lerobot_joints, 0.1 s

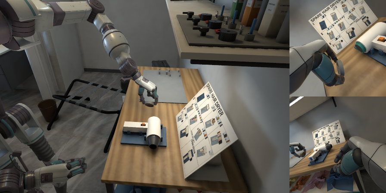R joints -4 43 -38 123 22 -9 60, 384 3 67, 8 86 -50, 97 5 25, 6, tips 22 45 153, 30 71 155, 6 71 154. L joints 74 89 -104 115 10 -28 84, 514 510 86, 16 -2 -99, -99 -6 -16, 35, tips 22 -19 153, 22 -94 154, 9 -55 79. Torso joints 559. Base. Camera 817 -338 728, -31 77 -56, 92 38 2
{"right_j1.pos": -3.8, "right_j2.pos": 42.9, "right_j3.pos": -37.6, "right_j4.pos": 122.7, "right_j5.pos": 21.9, "right_j6.pos": -8.6, "right_j7.pos": 60.4, "right_grip.pos": 5, "right_thumb_x.pos": 21.6, "right_thumb_y.pos": 44.7, "right_thumb_z.pos": 153.2, "right_index_x.pos": 29.8, "right_index_y.pos": 71.2, "right_index_z.pos": 154.7, "right_middle_x.pos": 5.8, "right_middle_y.pos": 71.0, "right_middle_z.pos": 154.3, "left_j1.pos": 74.0, "left_j2.pos": 89.5, "left_j3.pos": -104.2, "left_j4.pos": 115.5, "left_j5.pos": 10.3, "left_j6.pos": -27.5, "left_j7.pos": 84.2, "left_grip.pos": 29, "left_thumb_x.pos": 21.6, "left_thumb_y.pos": -19.4, "left_thumb_z.pos": 153.0, "left_index_x.pos": 21.7, "left_index_y.pos": -93.9, "left_index_z.pos": 154.4, "left_middle_x.pos": 8.6, "left_middle_y.pos": -55.5, "left_middle_z.pos": 78.7, "t1.pos": 559.4, "forward.pos": 0.0, "left.pos": 0.0, "turn_left.pos": 0.0}

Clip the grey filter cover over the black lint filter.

{"right_j1.pos": -3.7, "right_j2.pos": 42.9, "right_j3.pos": -37.6, "right_j4.pos": 122.7, "right_j5.pos": 21.9, "right_j6.pos": -8.5, "right_j7.pos": 60.4, "right_grip.pos": 5, "right_thumb_x.pos": 21.7, "right_thumb_y.pos": 45.2, "right_thumb_z.pos": 152.6, "right_index_x.pos": 29.8, "right_index_y.pos": 71.5, "right_index_z.pos": 154.8, "right_middle_x.pos": 5.8, "right_middle_y.pos": 71.3, "right_middle_z.pos": 154.6, "left_j1.pos": 74.0, "left_j2.pos": 88.2, "left_j3.pos": -103.2, "left_j4.pos": 113.9, "left_j5.pos": 14.4, "left_j6.pos": -23.9, "left_j7.pos": 89.3, "left_grip.pos": 16, "left_thumb_x.pos": 21.5, "left_thumb_y.pos": -28.0, "left_thumb_z.pos": 152.1, "left_index_x.pos": 22.2, "left_index_y.pos": -86.2, "left_index_z.pos": 153.4, "left_middle_x.pos": 8.6, "left_middle_y.pos": -54.7, "left_middle_z.pos": 79.2, "t1.pos": 559.4, "forward.pos": 0.0, "left.pos": 0.0, "turn_left.pos": 0.0}
